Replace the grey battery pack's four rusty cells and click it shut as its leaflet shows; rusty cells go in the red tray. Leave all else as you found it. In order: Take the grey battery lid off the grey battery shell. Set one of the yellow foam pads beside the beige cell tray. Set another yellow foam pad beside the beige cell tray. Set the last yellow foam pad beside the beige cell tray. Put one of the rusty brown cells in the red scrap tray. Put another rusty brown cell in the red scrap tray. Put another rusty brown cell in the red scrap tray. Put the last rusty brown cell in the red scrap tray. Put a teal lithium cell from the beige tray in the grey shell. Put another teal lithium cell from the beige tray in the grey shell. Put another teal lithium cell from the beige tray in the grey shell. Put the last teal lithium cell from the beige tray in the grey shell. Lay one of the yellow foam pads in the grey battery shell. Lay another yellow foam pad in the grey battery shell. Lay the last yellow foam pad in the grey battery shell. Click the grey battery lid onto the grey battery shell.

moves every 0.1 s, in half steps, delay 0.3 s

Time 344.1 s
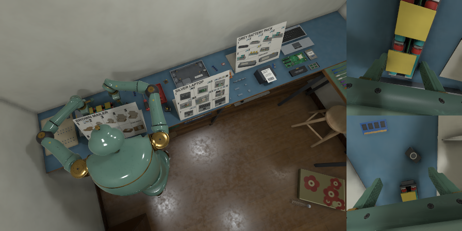C572 R390816384496600498533499406095e461756373 L324832366496600500535502406066e298763300

L501498498
L500498500500500500497
hold
L501500498502500501497
hold
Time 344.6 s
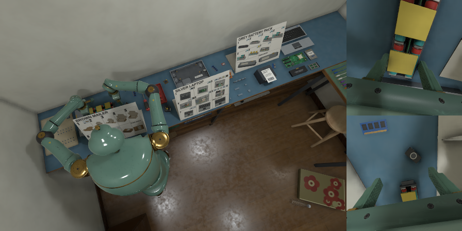C572 R390816384496600498533499406095e461756373 L324832366496600500535501406057e298763301

L501498498500500500497
hold
L500498500500500500497
hold
hold
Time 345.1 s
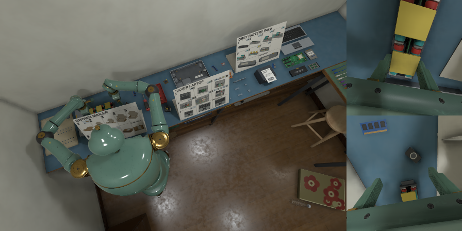C572 R390816384496600498533499406095e461756373 L324832366496600500535502406051e298763300

hold
L500500500500500500519
hold
hold
hold
L506496500
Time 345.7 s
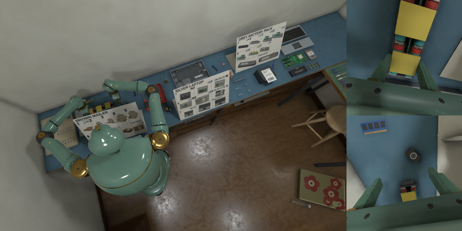C572 R390816384496600498533499406095e461756373 L324832366496600500535502406070e298763300

L514492503
L523492507
L533494509
L539496511e516490524
L541496512
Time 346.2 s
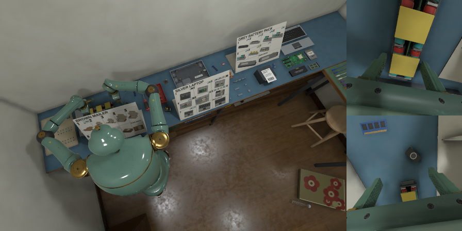C572 R390816384496600498533499406095e461756373 L328831368496600500535502406069e299762302

L541498512
L540502513
L535506514
L526506510
L515504506
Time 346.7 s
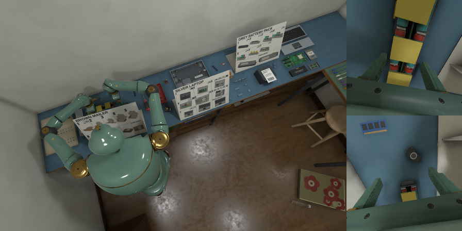C572 R390816384496600498533499406095e461756374 L339831371496600500535502406069e305761309

hold
hold
L501500498500500500497
L501500498500500500496
L501498498500500500497
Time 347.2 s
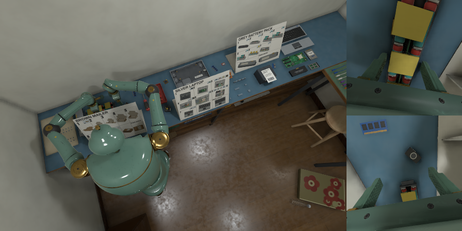C572 R390816384496600498533499406095e461756374 L342832372496600500535502406069e307762311

hold
L500498500500500500497
hold
L501500498500500500497
hold
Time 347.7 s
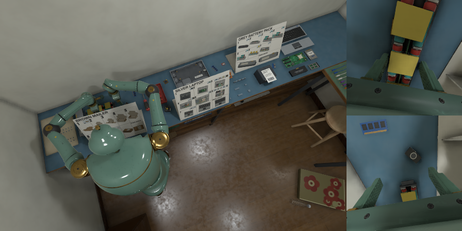C572 R390816384496600498533499406095e461756374 L342832372496600500535502406060e307762311

L500498500500500500497
L500498500
L501498498502500501497
hold
L501498498500500500497
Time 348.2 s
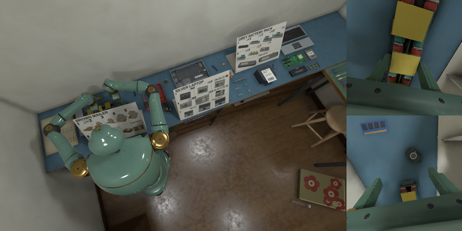C572 R390816384496600498533499406095e461756374 L342832372496600500535501406054e307762311

hold
hold
hold
L501500498500500500521
hold
hold
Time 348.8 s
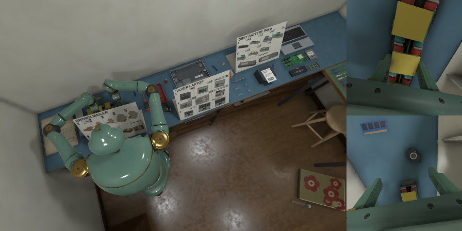C572 R390816384496600498533499406095e461756374 L342832372496600501535502406050e307762311

hold
L506494502
L515488506
L517488507
L510494502500500500505
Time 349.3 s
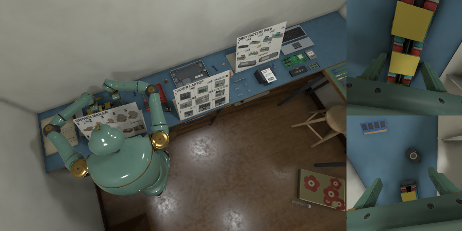C572 R390816384496600498533499406095e461756374 L342832372496600500535502406071e307762311

hold
L500500500500500500497
hold
L501498498
hold
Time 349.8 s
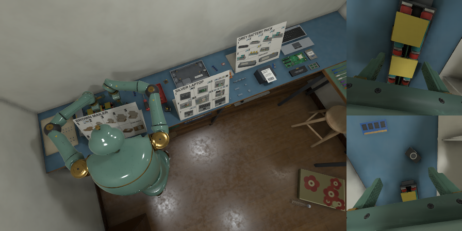C572 R390816384496600498533499406095e461756374 L344830373496600500535502406075e309761313

hold
hold
Le506484502
Le510462506
Le516448508
Le522446509
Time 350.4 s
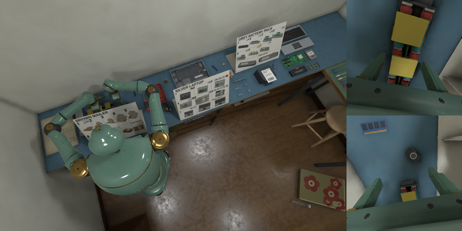C572 R390816384496600498533499406095e461756373 L344830373496600500535502406074e309759313

Le527446508
Le531448510
Le532452511
Le525466508
L500498500
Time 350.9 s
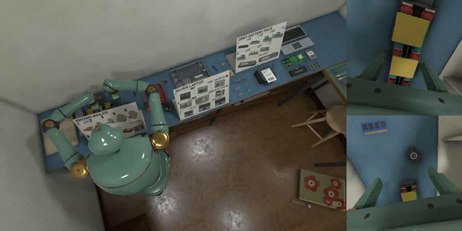C572 R390816384496600498533499406095e461756373 L344830373495600500535502406074e315745315

hold
hold
hold
L509498504
L519498505e506508507
